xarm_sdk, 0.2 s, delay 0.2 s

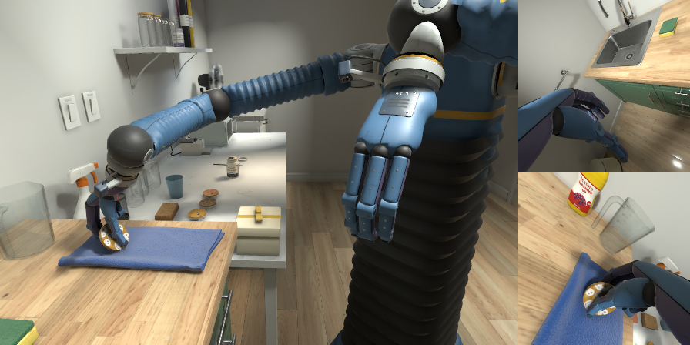R 872 -314 195, -5 9 -99, 50 -86 -11, 24, tips 15 24 146, 24 62 142, 6 63 142, -9 35 58. L 679 201 393, -7 -2 -100, -96 -26 7, 70, tips 15 1 143, 23 -84 142, 6 -84 142, -11 -85 138. Camera 1016 381 585, -60 -72 -36, -76 65 -3
right.set_servo_cartesian([871.6, -313.5, 195.1, -173.8, -0.2, 29.9])
right.set_gripper_position(174)
right.move_thumb(14.5, 23.8, 145.8)
right.move_index(24.1, 62.3, 141.9)
right.move_middle(6.5, 63.1, 142.5)
right.move_ring(-8.7, 35.5, 57.9)
left.set_servo_cartesian([679.4, 201.4, 392.5, 175.9, -0.1, -74.9])
left.set_gripper_position(512)
left.move_thumb(14.9, 1.2, 142.6)
left.move_index(22.9, -83.7, 142.3)
left.move_middle(6.1, -83.7, 142.2)
left.move_ring(-10.5, -84.8, 137.5)

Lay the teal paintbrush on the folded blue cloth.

right.set_servo_cartesian([874.4, -317.9, 195.3, -173.9, -0.2, 29.9])
right.set_gripper_position(281)
right.move_thumb(14.5, 16.0, 144.5)
right.move_index(24.1, 67.9, 141.9)
right.move_middle(6.5, 67.6, 142.0)
right.move_ring(-8.7, 31.9, 68.4)
left.set_servo_cartesian([679.4, 201.4, 392.5, 175.9, 0.0, -74.9])
left.set_gripper_position(513)
left.move_thumb(15.0, 0.9, 142.8)
left.move_index(22.9, -83.9, 142.3)
left.move_middle(6.0, -84.3, 142.2)
left.move_ring(-10.5, -85.0, 137.6)
